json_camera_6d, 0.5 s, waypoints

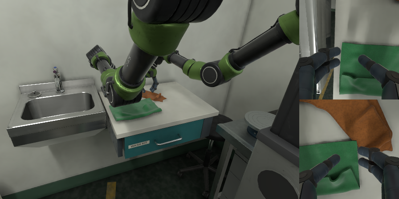R -9 -57 1073, -5 84 54, 92 -18 36, 32, tips 0 -25 145, 12 24 147, -12 24 146. L -203 -26 996, -10 85 52, 92 -13 38, 32, tips 0 25 145, 12 -24 146, -12 -24 146. Base. Camera 1337, 4 -89 -46
{"right": {"position": [-0.009, -0.057, 1.073], "rotation": [-0.394, -0.508, 0.766, 0.918, -0.176, 0.355], "gripper": 0.032, "thumb": [0.000, -0.025, 0.145], "index": [0.012, 0.024, 0.147], "middle": [-0.012, 0.024, 0.146]}, "left": {"position": [-0.203, -0.026, 0.996], "rotation": [-0.390, -0.512, 0.766, 0.916, -0.128, 0.380], "gripper": 0.032, "thumb": [0.000, 0.025, 0.145], "index": [0.012, -0.024, 0.146], "middle": [-0.012, -0.024, 0.146]}, "base": [0.000, 0.000, 0.000]}

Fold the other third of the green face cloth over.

{"right": {"position": [-0.037, -0.005, 1.091], "rotation": [-0.423, -0.383, 0.821, 0.906, -0.202, 0.373], "gripper": 0.032, "thumb": [0.000, -0.025, 0.145], "index": [0.012, 0.024, 0.147], "middle": [-0.012, 0.024, 0.146]}, "left": {"position": [-0.200, 0.024, 1.020], "rotation": [-0.422, -0.386, 0.820, 0.905, -0.129, 0.405], "gripper": 0.032, "thumb": [0.000, 0.025, 0.145], "index": [0.012, -0.024, 0.146], "middle": [-0.012, -0.024, 0.146]}, "base": [0.000, 0.000, 0.000]}
